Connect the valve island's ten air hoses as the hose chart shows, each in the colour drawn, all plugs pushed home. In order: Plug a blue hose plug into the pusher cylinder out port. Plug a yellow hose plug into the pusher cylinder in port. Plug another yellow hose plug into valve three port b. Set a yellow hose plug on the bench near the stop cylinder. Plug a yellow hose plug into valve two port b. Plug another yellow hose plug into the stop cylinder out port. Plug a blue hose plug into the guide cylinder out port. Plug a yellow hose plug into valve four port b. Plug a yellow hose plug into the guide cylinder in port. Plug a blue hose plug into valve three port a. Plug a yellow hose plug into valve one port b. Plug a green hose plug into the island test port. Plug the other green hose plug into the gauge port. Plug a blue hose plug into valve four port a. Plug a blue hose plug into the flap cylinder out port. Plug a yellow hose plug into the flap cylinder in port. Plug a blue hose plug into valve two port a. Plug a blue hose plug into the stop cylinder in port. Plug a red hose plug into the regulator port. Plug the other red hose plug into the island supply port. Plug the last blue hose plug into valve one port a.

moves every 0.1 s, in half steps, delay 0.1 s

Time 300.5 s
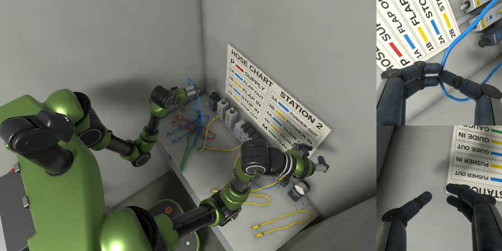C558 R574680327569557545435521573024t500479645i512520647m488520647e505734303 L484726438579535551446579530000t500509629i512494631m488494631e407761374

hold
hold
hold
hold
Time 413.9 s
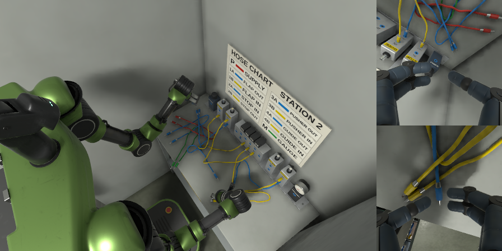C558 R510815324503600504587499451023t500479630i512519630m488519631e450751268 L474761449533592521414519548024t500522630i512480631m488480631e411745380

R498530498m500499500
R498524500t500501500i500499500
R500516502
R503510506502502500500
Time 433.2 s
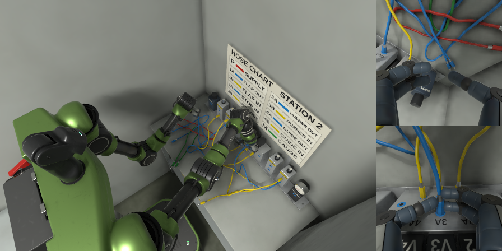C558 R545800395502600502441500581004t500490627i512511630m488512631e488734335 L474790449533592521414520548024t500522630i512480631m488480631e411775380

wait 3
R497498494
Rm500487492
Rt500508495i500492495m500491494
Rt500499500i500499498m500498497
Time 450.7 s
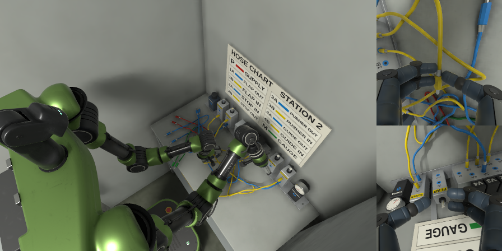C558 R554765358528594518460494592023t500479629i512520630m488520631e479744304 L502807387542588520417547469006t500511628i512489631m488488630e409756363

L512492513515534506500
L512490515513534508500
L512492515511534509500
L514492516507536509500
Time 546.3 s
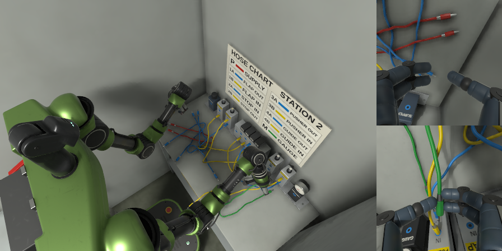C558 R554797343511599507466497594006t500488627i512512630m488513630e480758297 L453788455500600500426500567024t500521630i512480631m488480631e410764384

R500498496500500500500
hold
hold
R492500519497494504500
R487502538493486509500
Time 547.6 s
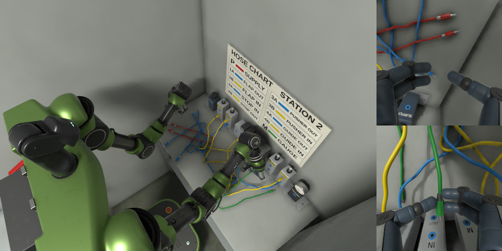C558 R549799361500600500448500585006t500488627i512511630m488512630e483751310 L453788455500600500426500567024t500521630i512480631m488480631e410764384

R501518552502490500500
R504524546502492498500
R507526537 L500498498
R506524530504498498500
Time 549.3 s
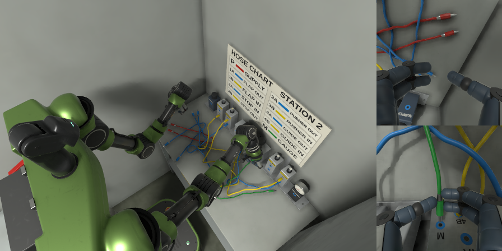C558 R550807376501600501441500581006t500488627i512511630m488512630e487741321 L453788455500600500426500567024t500521630i512480631m488480631e410764384

R502496498493498509500
R506496499
R506496501497498504500
R506498501
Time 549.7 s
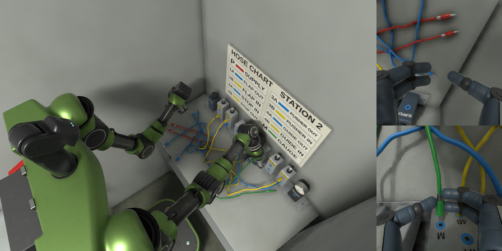C558 R551806376497600498441500580006t500488627i512511630m488512630e489737323 L453788455500600500426500567024t500521630i512480631m488480631e410764384

R506496503
R506498501
R506496501
R506498501
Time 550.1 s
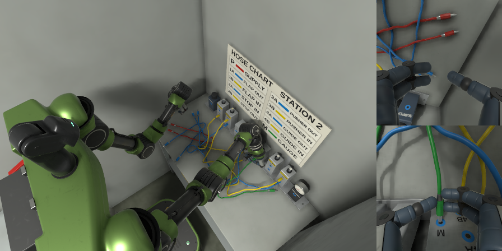C558 R552806377497600498440500580006t500488627i512511630m488512630e491735325 L453788455500600500426500567024t500521630i512480631m488480631e410764384

hold
R502498500
hold
hold
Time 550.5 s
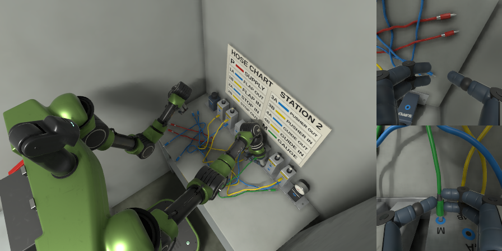C558 R553807377497600498440500580006t500488627i512511630m488513630e492733326 L453788455500600500426500567024t500521630i512480631m488480631e410764384

R500498496
hold
Rt500506497i500495498m500494498
R500496498500502500500t500510494i500492496m500491496
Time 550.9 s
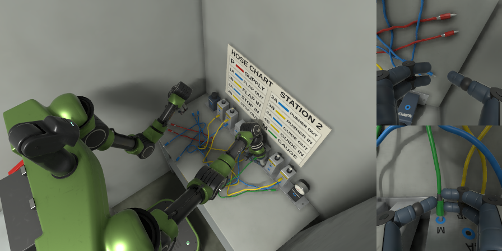C558 R553806378497600498440500580006t500488627i512511630m488513630e492732326 L453788455500600500426500567024t500521630i512480631m488480631e410764384

R500494498t500511493m500490495
R502494500502502498500i500491495
R504496501t500510494
R506496501
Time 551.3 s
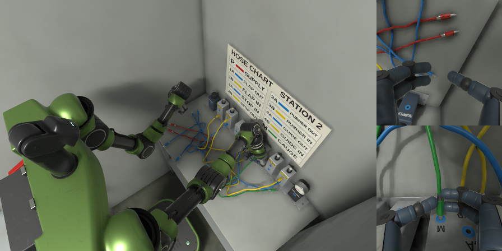C558 R553806378497600498441500581004t500490627i512511630m488512630e492732326 L453788455500600500426500567024t500521630i512480631m488480631e410764384

R506494503503500496500
R508496503
R506498501503500496500
R508496503503500496500
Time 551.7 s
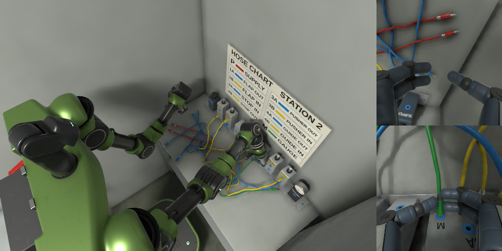C558 R554806378499600499441500581004t500490626i512511630m488512630e492732326 L453788455500600500426500567024t500521630i512480631m488480631e410764385

R508496503503500496500
R511496505503500496500
R511498505
R510500503502500498500
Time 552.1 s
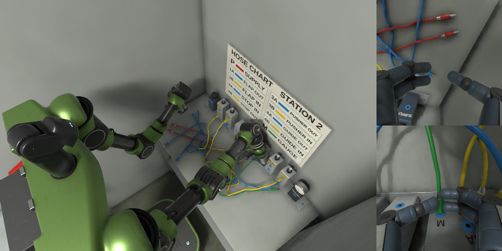C558 R555806379501600501441500581003t500491626i512511630m488512630e492732326 L452788455500600500426500567024t500521630i512480631m488480631e410763385

R511500505502500498500
hold
hold
hold
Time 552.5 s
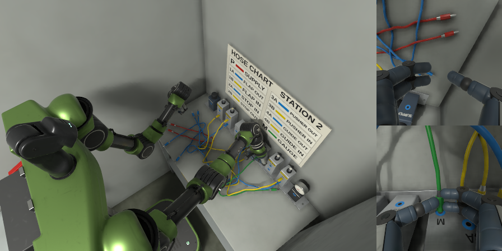C558 R556806379502600501441500581003t500491626i512511630m488512630e492731326 L452788455500600500426500567024t500521629i512480631m488480631e410763385

hold
R502500500m500490495
R500500498502500498500t500505498i500494497m500493497
R493502495503504496500t500498501i500500499m500499499
R489504491505506493500t500492503i500505500m500504500
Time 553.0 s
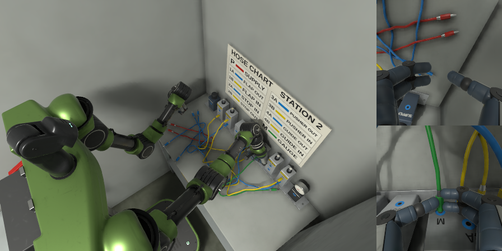C558 R556806379503600502441500581003t500491626i512511630m488512630e492733326 L452788455500600500426500567024t500521630i512480631m488480631e410763385

R489504489503506496500t500491504i500506501
R491504491t500492504m500505501
Rt500496502m500503501
Rt500499500i500501500m500501500
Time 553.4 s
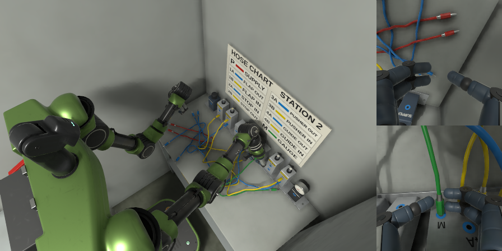C558 R555806379506600504444500583015t500483630i512516631m488515630e489738323 L453788455500600500426500567024t500521630i512480631m488480631e410764385

Rt500501499
Ri500499500
R498500498504500498500m500499500
R498500500505500495500t500504500i500496500m500496500
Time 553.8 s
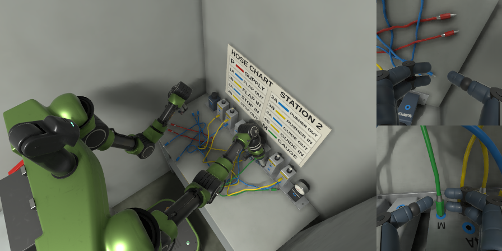C558 R555806379506600504444500583017t500482629i512516631m488516630e489738323 L453788455500600500426500567024t500521630i512480631m488480631e410764385

R498500498503500496500t500505500i500495500m500495500
R498500498i500495499
Rt500499500i500495500m500495500
Ri500495500m500501500
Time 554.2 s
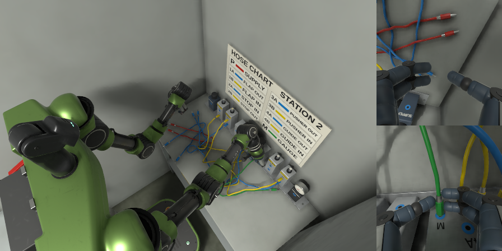C558 R554807379508600506444500583009t500486630i512511631m488513631e488739322 L453788455500600500426500567024t500521630i512480631m488480631e410764384

Rt500503498i500499499m500498499
Rt500511494i500495496m500494496
R500498496t500516490i500491493m500489494
Rt500517489i500489493m500488493
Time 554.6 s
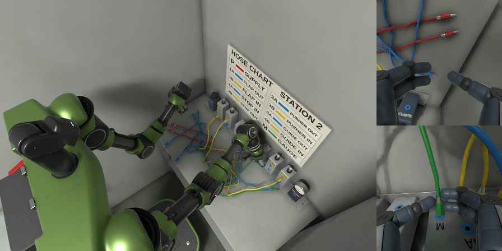C558 R554807379508600506444500583007t500487628i512510630m488512630e488739322 L453788455500600500426500567024t500521630i512480631m488480631e410764384

Rt500515490
hold
hold
R500496498500498500500
R502496498
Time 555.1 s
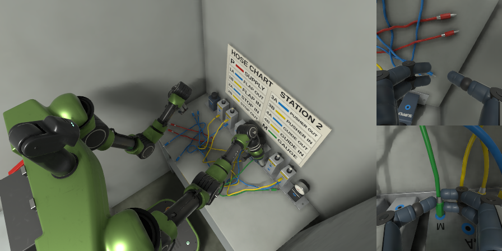C558 R554807379508600506444500583005t500488628i512510630m488512630e488739322 L453788455500600500426500567024t500521630i512480631m488480631e410764384

R504496500
R504498500500500500500
R504498501
R506496503
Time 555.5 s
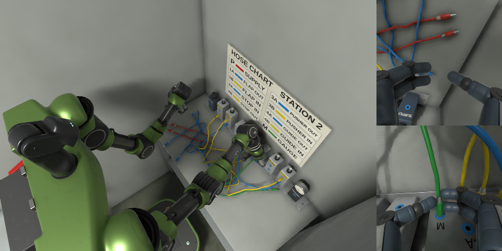C558 R555807379508600505443500582005t500488628i512510630m488512630e488739322 L452788455500600500426500567024t500521630i512480631m488480631e410764384

R509496505500500500500
R511496507
R513496506
hold
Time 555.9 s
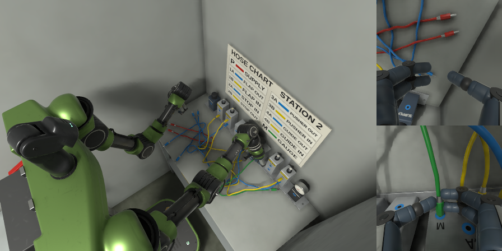C558 R555807379507600505443500582005t500488628i512510630m488512629e489737323 L452788455500600500426500567024t500521630i512480631m488480631e410763385

hold
hold
hold
R502496500
R500496498
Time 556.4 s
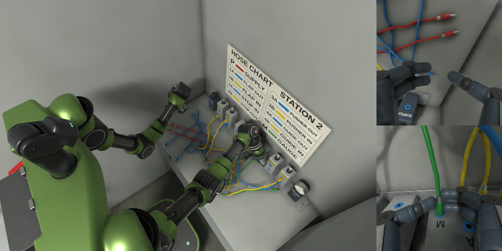C558 R556807380507600505443500582005t500488628i512510630m488512630e490736324 L452788455500600500426500567024t500521630i512480631m488480631e410763385

R498496496
R497496494
hold
hold
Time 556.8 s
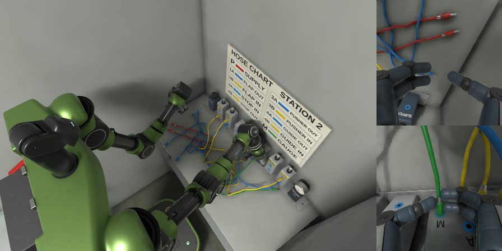C558 R556807380508600505443500582005t500488628i512510630m488512630e489738323 L453788455500600500426500567024t500521630i512480631m488480631e410764385

hold
R498498496
hold
Rt500510494i500493496m500492496
Rt500501499i500501499m500499499
Rt500495502i500506501m500504501
Rt500494502i500507501m500505501
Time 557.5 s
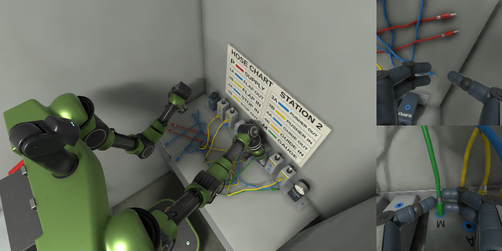C558 R556807379508600505443500582007t500487628i512511630m488513630e489738323 L453788455500600500426500567024t500521630i512480631m488480631e410764384

Rt500494502i500506501
Rt500497500i500503500
R500498498t500499500
Rt500501500i500499500
hold
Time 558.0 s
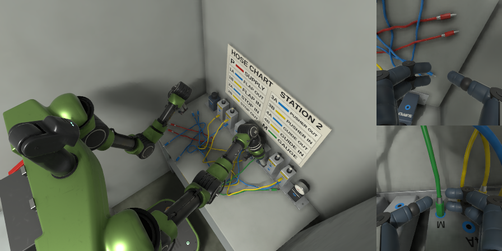C558 R555807379508600505443500582018t500482629i512517630m488517631e489738323 L453788455500600500426500567024t500521630i512480631m488480631e410764384

Rm500499500
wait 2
R493482495502500498500
R487466490503500496500i500501500m500501500
R472450471507502491500
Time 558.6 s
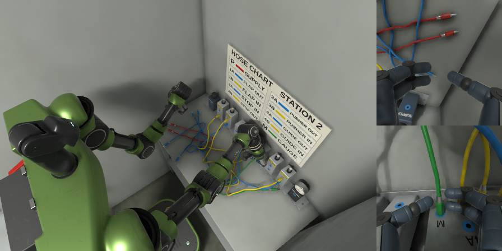C558 R555805379508599506443500582016t500483630i512516631m488516631e487740321 L453788455500600500426500567024t500521630i512480631m488480631e410764384

R464440450508506487500t500499500
R465446426508512487500i500501500m500501500
R471458413509518489500t500498500i500501500m500501500
R478472404511524491500i500501500
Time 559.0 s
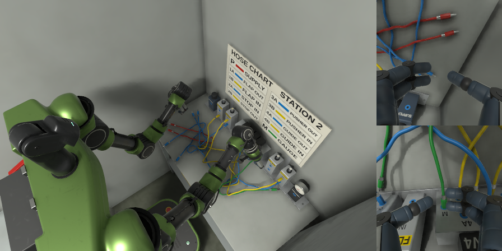C558 R550796373515598510446500584018t500482630i512517631m488517631e480750313 L453788455500600500426500567024t500521630i512480631m488480631e410764385

R477482400513526490500i500501500m500501500
R471492399515526490500i500501500
R463500398517528488500
R455508401517528490500
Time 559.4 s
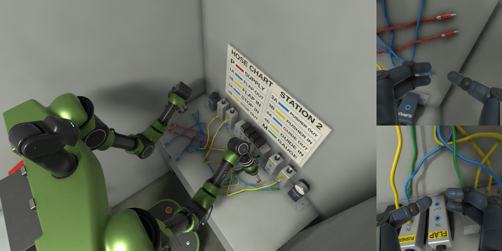C558 R546793355523596515459496591020t500481630i512518631m488518631e472761298 L453788455500600500426500567024t500521630i512480631m488480631e410764385

R454514405519528490500t500499500m500501500
R458518419517526494500
R464518434514522496500
R474516453510518499500
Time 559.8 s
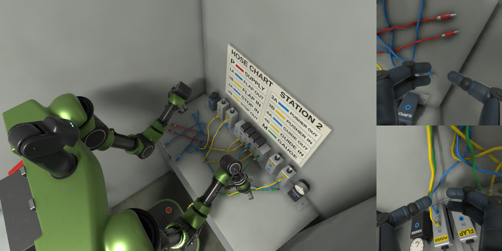C558 R538795339533592521475487596022t500480630i512519631m488519631e461768283 L453788455500600500426500567024t500521630i512480631m488480631e410764385

R482514466506512499500
R490508481
R495504491
hold
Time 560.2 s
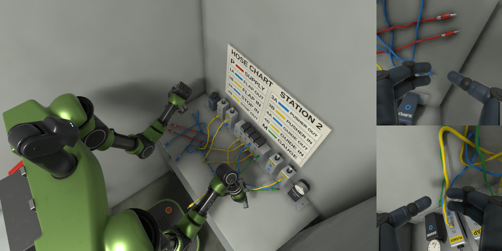C558 R534797332535591523483483597022t500480630i512519631m488519631e455770276 L453788455500600500426500567024t500521630i512480631m488480631e410763385

hold
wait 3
R498500500
hold
hold
